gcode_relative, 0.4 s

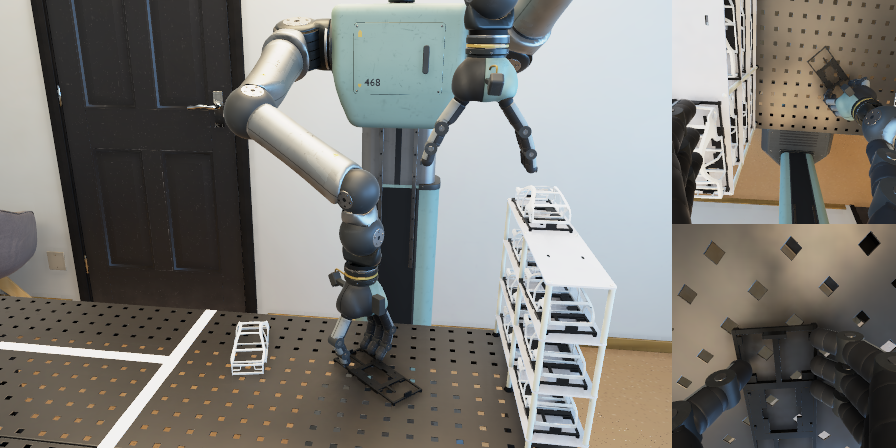R 537 -35 23, 0 0 -100, -72 70 0, 45, tips 0 -35 145, 23 28 146, 0 28 146, -23 28 146. L 585 144 405, 0 0 -100, 0 -100 0, 126, tips 0 76 145, 23 -74 147, 0 -74 147, -23 -74 147. Camera 1452 57 594, -93 -14 -33, -15 99 0

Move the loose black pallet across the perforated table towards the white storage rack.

T1 G91 G1 X0.4 Y0.1 Z0.3 A0.0 B0.0 C0.0 S30.1
T1 M100 (thumb) 0.0 -16.0 4.0
T1 M100 (index) 0.0 15.0 3.0
T1 M100 (middle) 0.0 15.0 3.0
T1 M100 (ring) 0.0 15.0 3.0
T2 G91 G1 X0.0 Y0.0 Z0.0 A0.0 B0.0 C0.0 S120.9
T2 M100 (thumb) 0.0 -7.0 0.0
T2 M100 (index) 0.0 7.0 0.0
T2 M100 (middle) 0.0 7.0 0.0
T2 M100 (ring) 0.0 7.0 0.0
